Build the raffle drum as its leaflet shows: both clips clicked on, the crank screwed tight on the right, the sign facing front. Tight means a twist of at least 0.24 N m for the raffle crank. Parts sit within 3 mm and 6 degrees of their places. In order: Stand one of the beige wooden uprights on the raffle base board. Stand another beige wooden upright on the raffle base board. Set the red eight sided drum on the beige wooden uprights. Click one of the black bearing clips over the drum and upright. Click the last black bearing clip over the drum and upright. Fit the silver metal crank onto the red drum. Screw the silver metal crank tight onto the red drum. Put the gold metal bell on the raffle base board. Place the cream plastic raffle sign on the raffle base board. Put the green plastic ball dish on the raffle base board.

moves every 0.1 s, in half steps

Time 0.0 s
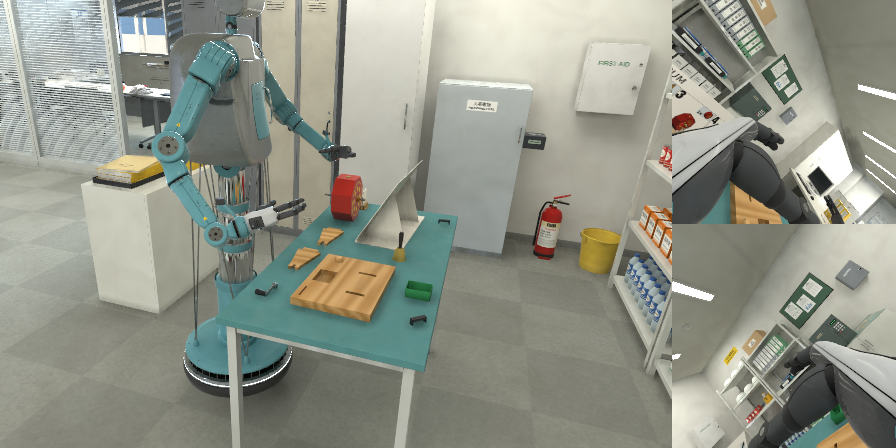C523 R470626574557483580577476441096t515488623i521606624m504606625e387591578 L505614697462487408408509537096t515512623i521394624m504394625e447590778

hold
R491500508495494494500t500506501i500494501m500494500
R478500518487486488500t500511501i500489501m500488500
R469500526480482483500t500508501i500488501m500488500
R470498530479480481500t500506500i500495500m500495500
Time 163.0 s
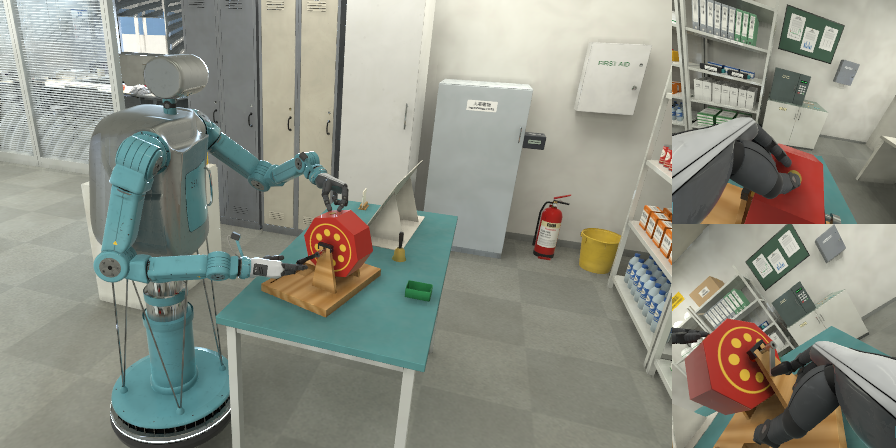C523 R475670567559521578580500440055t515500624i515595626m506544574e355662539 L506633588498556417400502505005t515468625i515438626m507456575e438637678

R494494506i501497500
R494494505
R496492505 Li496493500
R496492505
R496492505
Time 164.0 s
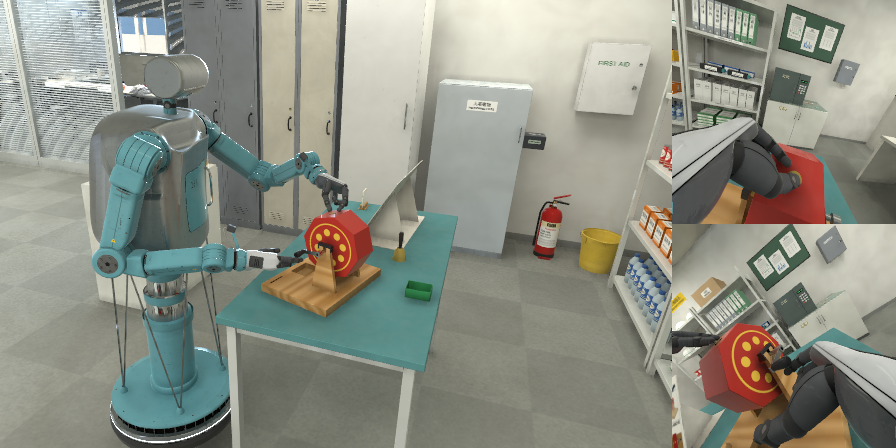C523 R472666569559521578580500440054t515500624i515594625m506544574e352661544 L506633588498556418400502504005t515468625i515439625m507456575e438637678

R499490502e496500499
R499490502e497500495
R499490502e496500499
R499490502e497500503
R499488502e498500499
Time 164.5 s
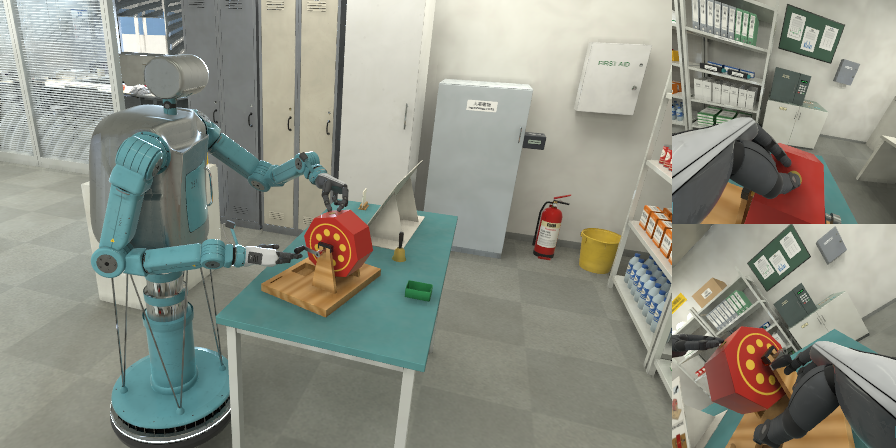C523 R471663569559521578580500440054t515500624i515594625m506544574e351661545 L506633588497557418400502504005t515468625i516439625m507456575e438637678

R500488500i500499501e499498496
R500490500e499498496
R502490501e500500494 Li496491502
R502490501e502502494
R502490501e502500494
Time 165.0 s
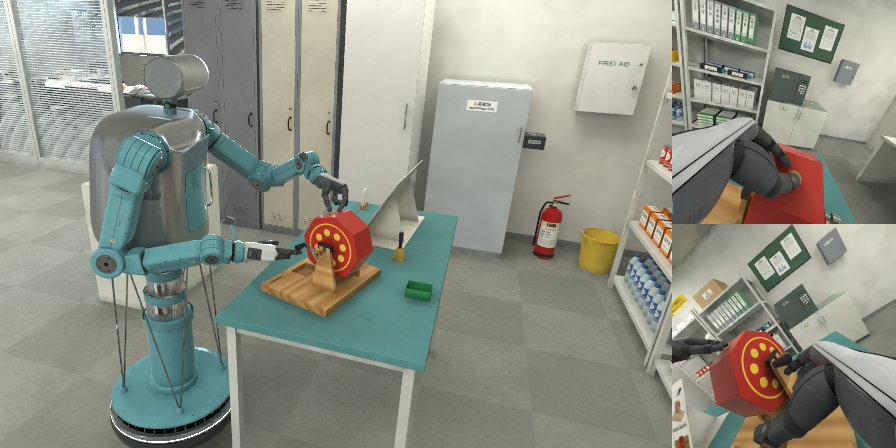C523 R470660570559521578580500440054t515500624i515594626m506544574e351661544 L506633588497556417400502505005t515468625i515438626m507456575e438637678

Ri501499500e501500496
hold
hold
Li496493501
R503496499
R501488498i501500499
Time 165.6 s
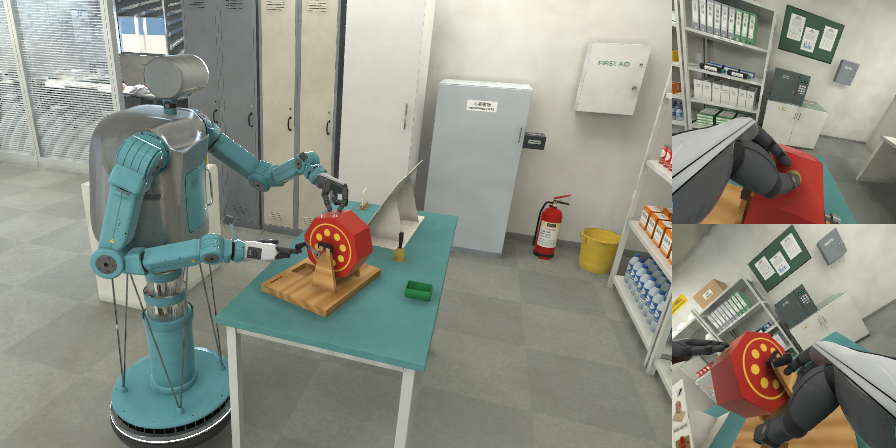C523 R470659570559521578580500440054t515500624i515594626m506544574e351661543 L506633588498556417400502505005t515468625i515438626m507456575e438637678

R504476495e504500495
R509466492e515504486
R518458489e525506479 Li496494501
R526460485i500501500e534508471
R531464480e541506462
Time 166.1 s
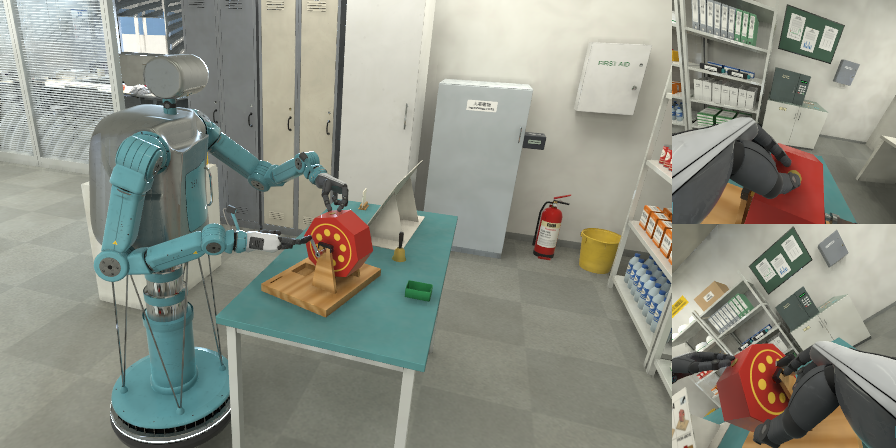C523 R473650567559521578580500440054t515500624i515593625m506544574e356662539 L506633588498556417400502505005t515468625i515438626m507456575e438637678

R534474477i500502500e545504455
R539480474i500502501e547502456
R542488471e545500462
R544496472e543500469
R542506471e537498474
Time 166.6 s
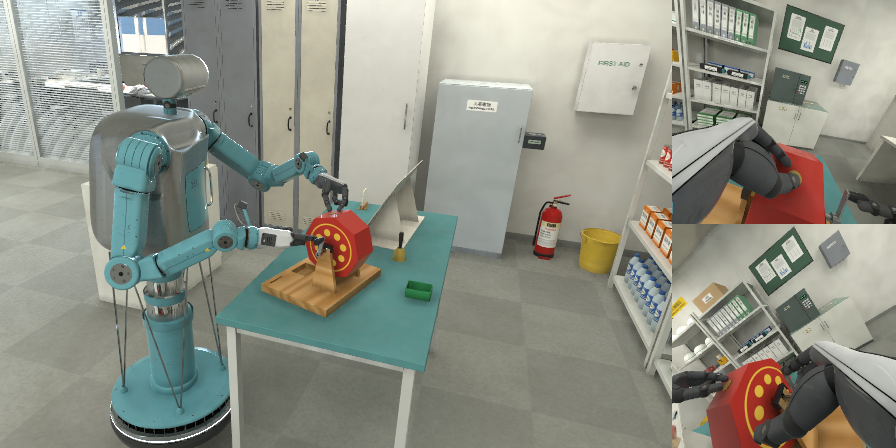C523 R483645561559521578580500440054t515500624i515594626m506544574e368663529 L506633588498556417400502504005t515468625i515439626m507456575e438637678

R542514473e532496477
R539522474e526494477
R536530478i500501499e521494479
R531538480e516494482
R524544482e511496485
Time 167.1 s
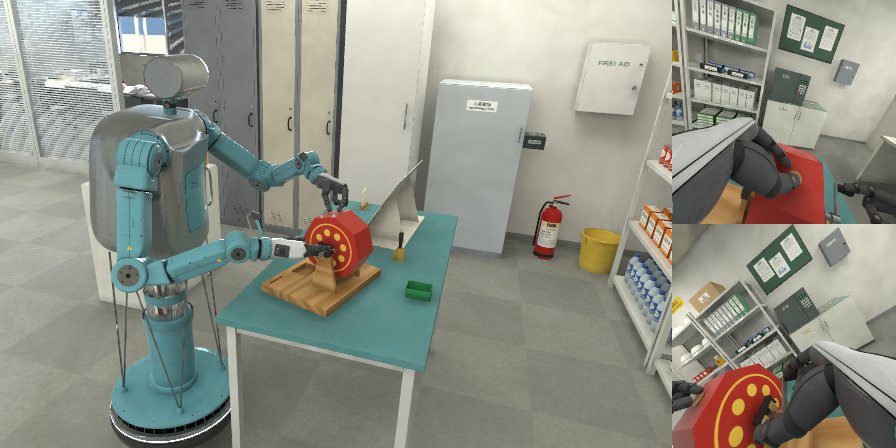C523 R492651554559521578580500440054t515500624i515594625m506544574e375661522 L506633588498556418400502504005t515468625i515439626m507456575e438637678

R519546487i500502499e506496487
R513546491e503496490
R508538496e500498494
R503526499e499500497
R502514501e498500499
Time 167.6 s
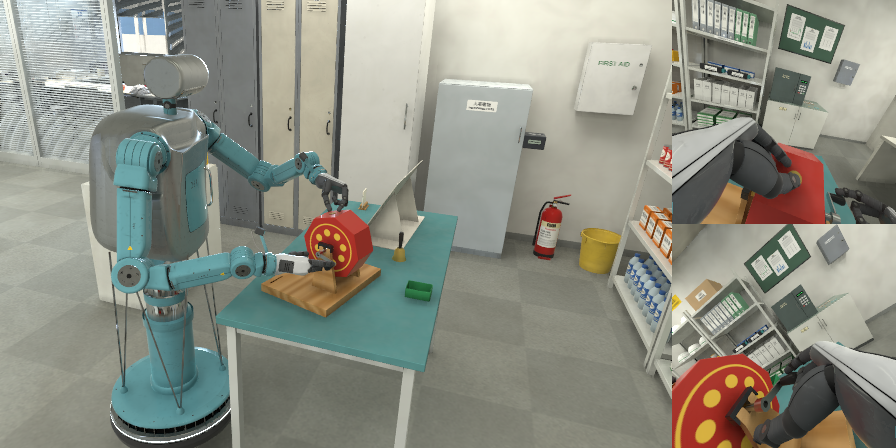C523 R495660553559520578580500440055t515500624i516596625m506544574e376660520 L506633588498556417400502505005t515468625i515439626m507456575e438637678

Ri499499501e499500502
Li496492500
Ri499498501
R502504501
R499508502i500498500
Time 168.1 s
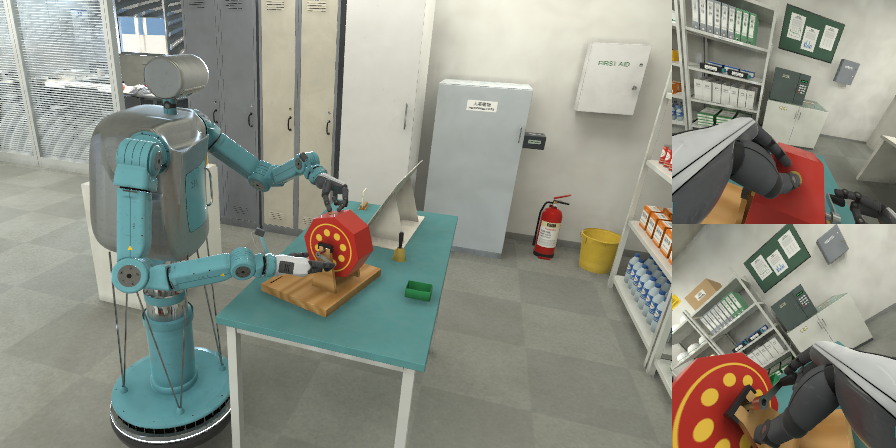C523 R495661553559521578580500440055t515500624i515595625m506544574e376660520 L506633588497557418400502505005t515468625i516439624m507456575e438637678

R499512502i500498500
R499512502 Li496491502
R499512502
R499514502i500498500
R499514502
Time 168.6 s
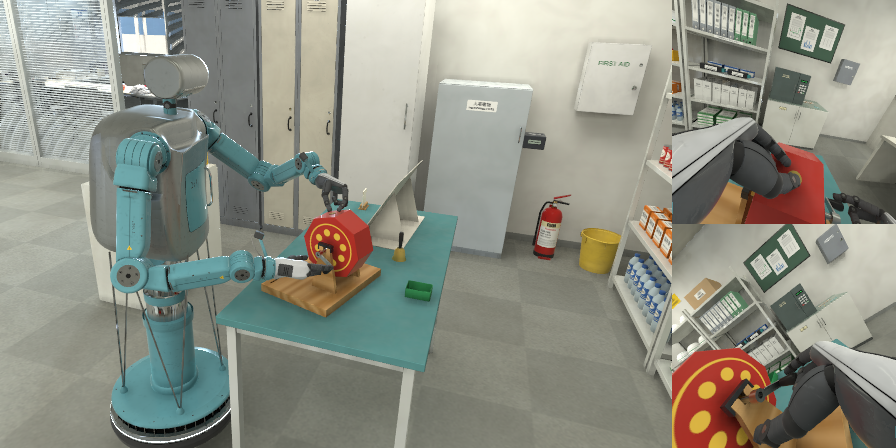C523 R494664553559521578580500440054t515500624i515595625m506544574e375660520 L506633588497557418400502505005t515468625i515439625m507456575e438637678

R499514502i500498500 Li496491503
R499514502i500498501
R499512502
R497512503
R497512503
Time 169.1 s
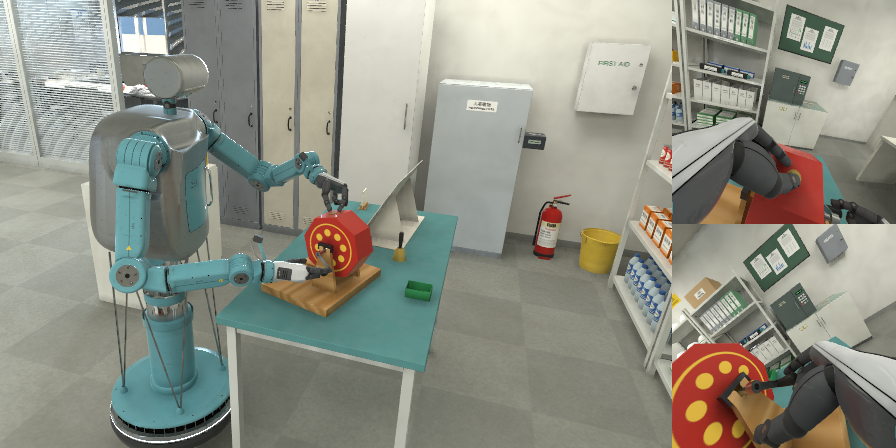C523 R493667554559521578580500440054t515500624i515594626m506544574e374660520 L506632588498556417400502505006t515468625i515437627m507456575e438637678

R497512503i500499500 L502526501i497493500
R497512503
R496512505 Li497494500
R496512505
R496510505i500500499
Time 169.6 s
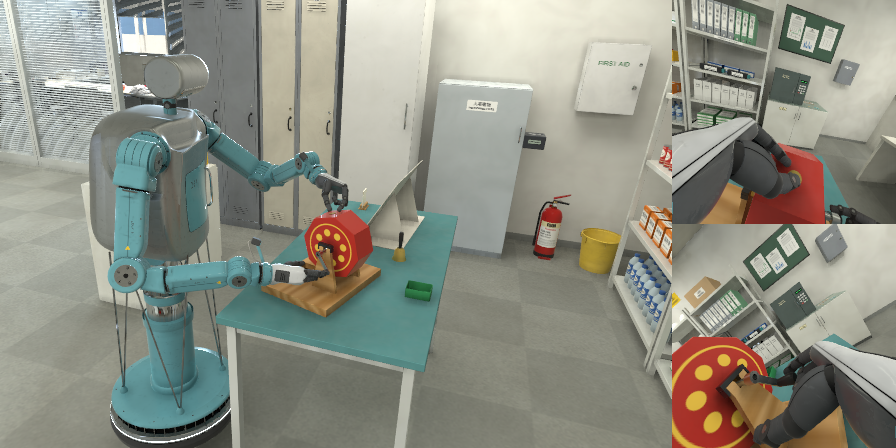C523 R492669555559521578580500440054t515500624i515593626m506544574e373660521 L506633588497556418400502505005t515468625i515439625m507456575e438637678

R494510505
R494510505
R494510505i499500500
R494510505
R494510505
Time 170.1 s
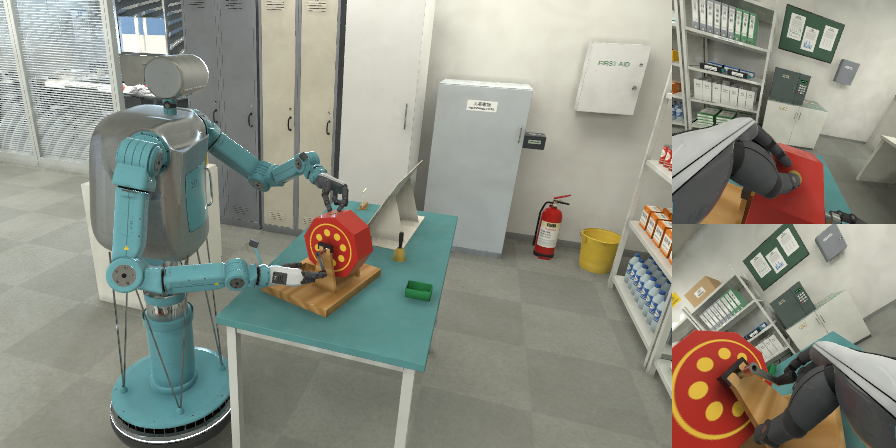C523 R490671556559521578580500440054t515500624i515594625m506544574e371661521 L506633588497557418400502505005t515468625i515439625m507456575e438637678

R494508505
R494508505
R492506504
R492506506i500499501
R492506506
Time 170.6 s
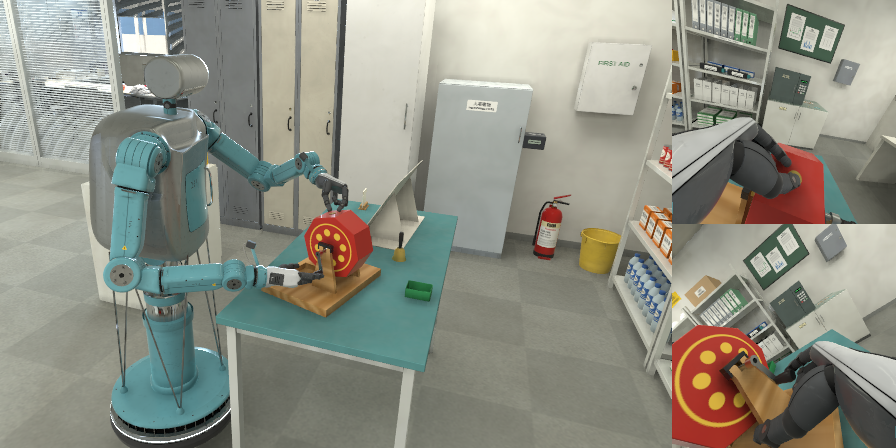C523 R487673558559521578580500440055t515500624i515595625m506544574e369661522 L506633588497557418400502505005t515468625i515439625m507456575e438637678

R494506506
R494506506
R494504506i501498500
R492504506
hold
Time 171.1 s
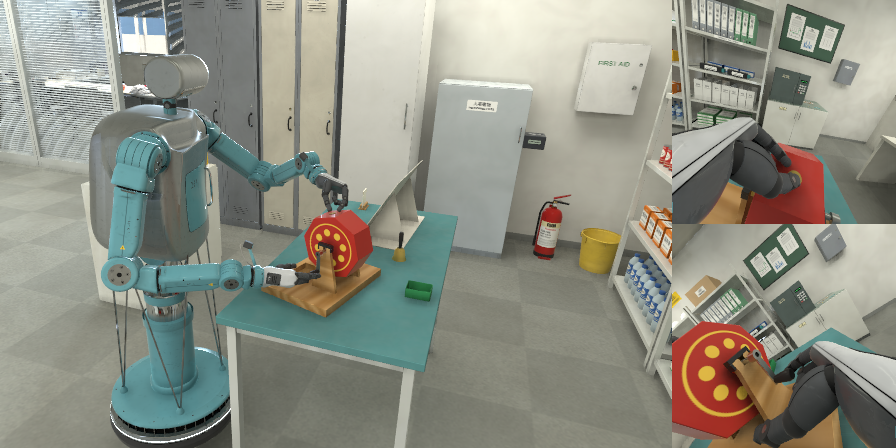C523 R485674559559521578580500440054t515500624i515594626m506544574e367661524 L506633588497557418400502505005t515468625i515439625m507456575e438637678

hold
hold
R494504506
R484506512
R471502520
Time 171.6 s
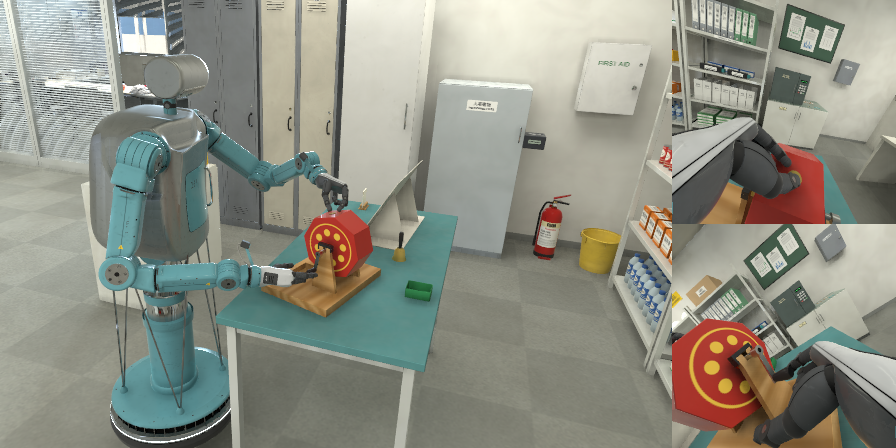C523 R482674561559521578580500440054t515500624i516594625m506544574e365661525 L506633588497557418400502505005t515468625i515439625m507456575e438637678

R465496525i499499500
R463486526
R465478525
R470470522 Li496492501
R476464518
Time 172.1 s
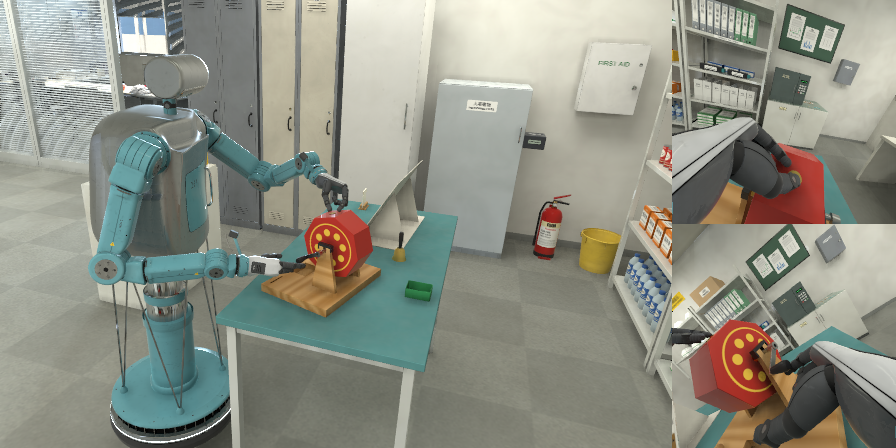C523 R473669568559521578580500440054t515500624i514595625m506544574e355661533 L506633588497557418400502505005t515468625i515439625m507456575e438637678

R481458513
R488454511500500500500
R496452505e495500515
R502452501i501498500e504502508
R510452495e516506495
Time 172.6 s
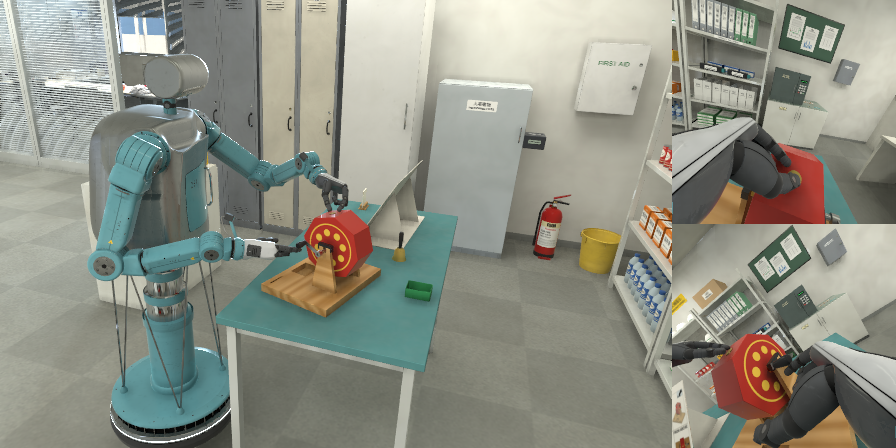C523 R470656569559521578580500439054t515500624i514593625m506544574e352661539 L506633588497557418400502505005t515468625i515439625m507456575e438636678

R518454491e526508483
R525458487i502500501e534506471
R529464482i502501501e540506473
R534472477e543506476
R539478474i501502500e547504477
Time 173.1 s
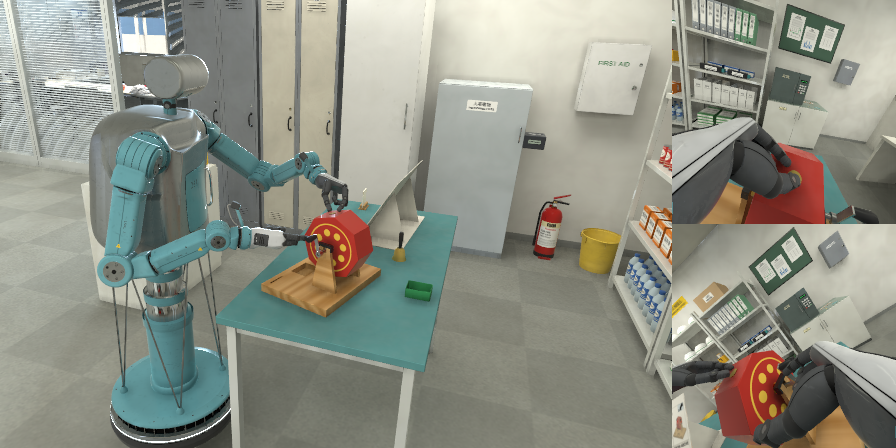C523 R477646565559521578580500440053t515500624i516592626m506544574e361663533 L506633588497557418400502505005t515468625i515439625m507456575e438637678

R542486471
R544496472i500503499
R544504472
R542512471i499503499
R540522473i499503499
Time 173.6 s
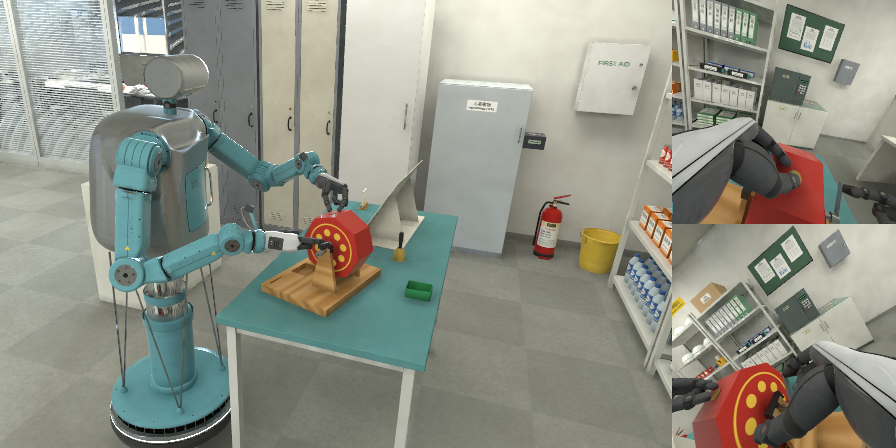C523 R488646557559521578580500440054t515500624i516594625m506544574e372662526 L506633588497557418400502505005t515468625i515439625m507456575e438637678

R537530476
R531538480
R524542482i499501500
R519546487
R513550493
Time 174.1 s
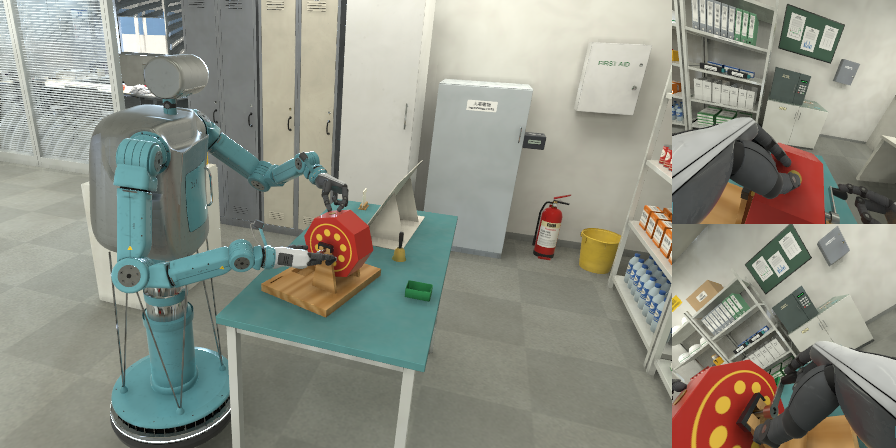C523 R494656553559521578580500440055t515500624i515596625m506544574e376660520 L506633588497557418400502505005t515468625i515439625m507456575e438637678

R505552497i499500500
R499552504 Li496492502
R491550508i499499500
R484546512
R476542516 Li497493501
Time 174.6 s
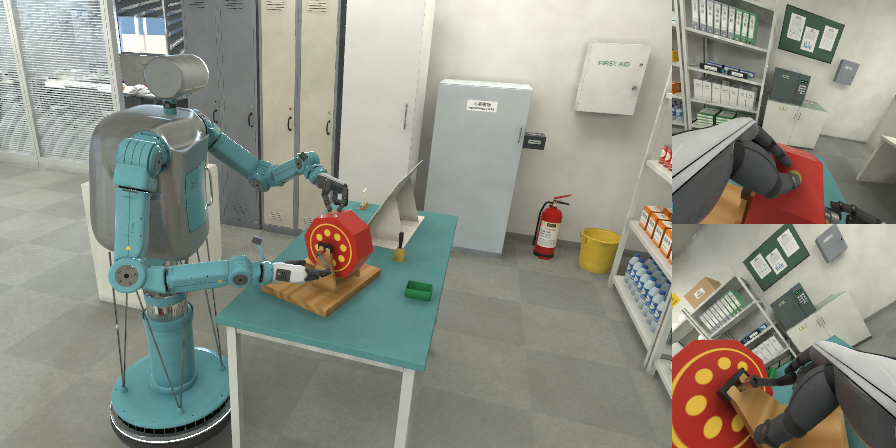C523 R492669555559521578580500440055t515500624i514596625m506544574e374660520 L506633588497556417400502505005t515468625i515438626m507456575e438637678

R473538521i500498500
R468528523
R466522523
R471512520i501499501
R481506515i501499501
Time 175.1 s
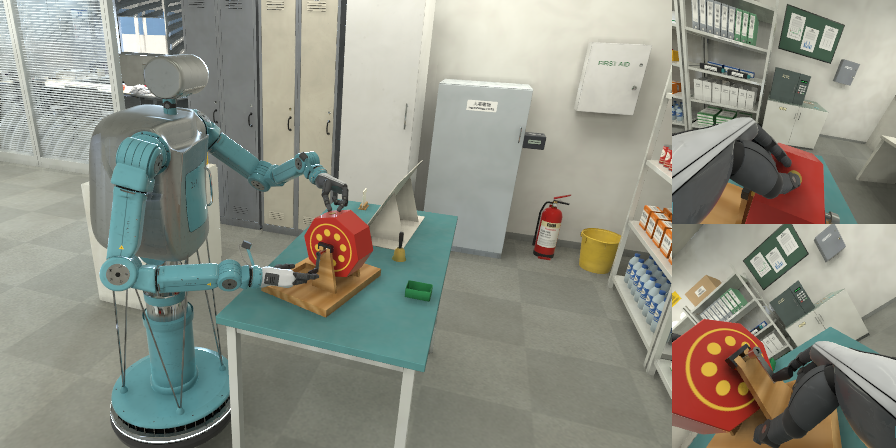C523 R483674560559521578580500439055t515500624i515595625m506544574e366661525 L506633588497556418400502505005t515468625i515439626m507456575e438637678

R491502508
Ri500498500
Ri500497500 Li497492501
R502502501
hold
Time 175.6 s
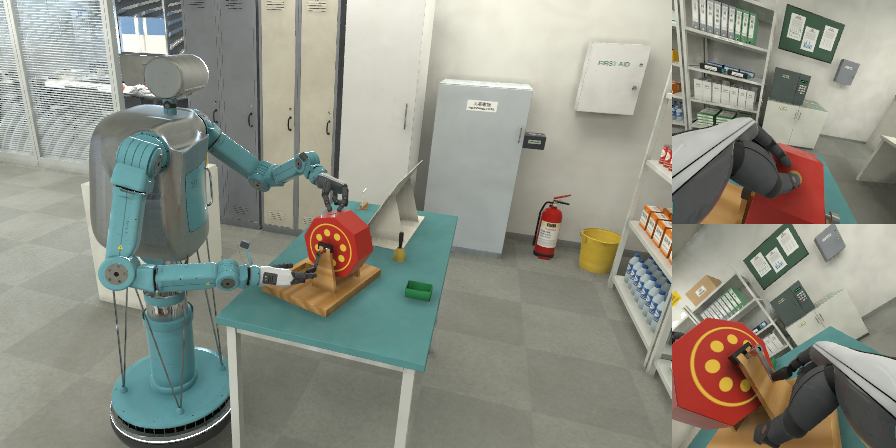C523 R483674561559521578580500440054t515500624i515594625m506544574e364661525 L506633588497557418400502505005t515468625i515439625m507456575e438637678

Li497492501
R500502500
R494500506
R486498512i500499500
R478492518
R470488522
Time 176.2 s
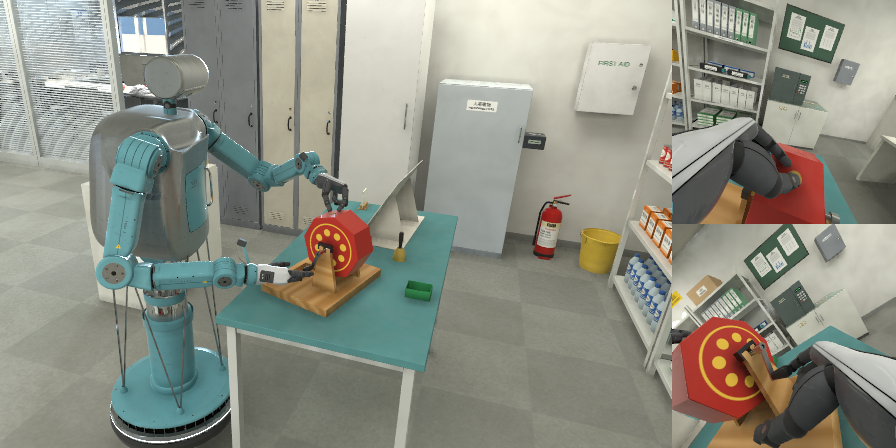C523 R479674563559521578580500440054t515500624i515594625m506544574e361661528 L506633588497557418400502505005t515468625i515439625m507456575e438637678

R468480523
R470474522i500499501 Li496491501
R476468518
R481464515
R488458511i501498500
